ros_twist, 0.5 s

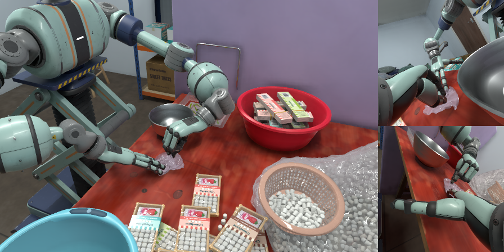R 408 -242 -18, 6 -4 -100, 76 65 2, 96, tips 109 6 79, 27 145 95, 4 157 97, -18 145 97. L 503 -138 32, -25 -34 -91, 53 73 -42, 0, tips 15 -36 125, 21 -47 121, 6 -44 74, -10 -41 66. Camera 816 -736 575, -32 77 -55, 92 39 0

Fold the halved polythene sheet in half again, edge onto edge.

right_twist: {linear: {x: 0.000, y: 0.000, z: 0.000}, angular: {x: 0.00, y: 0.00, z: 0.00}}
right_gripper: {position: 0.096}
right_thumb: {thumb_x: 0.000, thumb_y: 0.000, thumb_z: 0.000}
right_index: {index_x: 0.000, index_y: 0.000, index_z: 0.000}
right_middle: {middle_x: 0.000, middle_y: 0.000, middle_z: 0.000}
right_ring: {ring_x: 0.000, ring_y: 0.000, ring_z: 0.000}
left_twist: {linear: {x: 0.011, y: 0.014, z: -0.002}, angular: {x: 0.00, y: 0.00, z: -0.02}}
left_gripper: {position: 0.000}
left_thumb: {thumb_x: 0.000, thumb_y: 0.000, thumb_z: 0.000}
left_index: {index_x: 0.000, index_y: 0.000, index_z: 0.000}
left_middle: {middle_x: 0.000, middle_y: 0.000, middle_z: 0.000}
left_ring: {ring_x: 0.000, ring_y: 0.000, ring_z: 0.000}
